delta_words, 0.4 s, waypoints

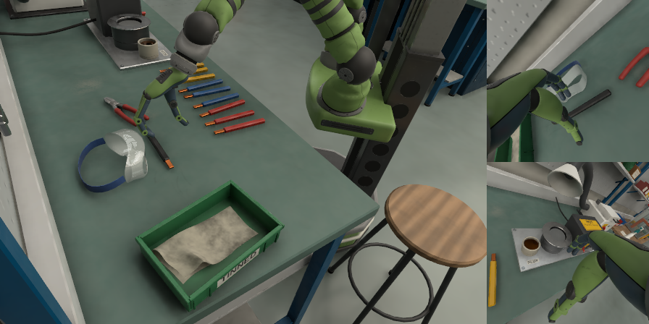R -168 383 1299, 0 100 0, -98 0 21, 118, tips 15 -28 141, 23 110 144, 6 110 144. L -150 519 679, 8 99 -11, 84 -1 54, 80, tips 15 8 144, 23 -88 144, 6 -87 144. Camera 599, 6 68 73, 100 -9 0

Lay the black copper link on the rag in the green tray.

R right 0 L left 7 down 5 away 13 tipleft 1 close 5t500497501i500502500m500500500
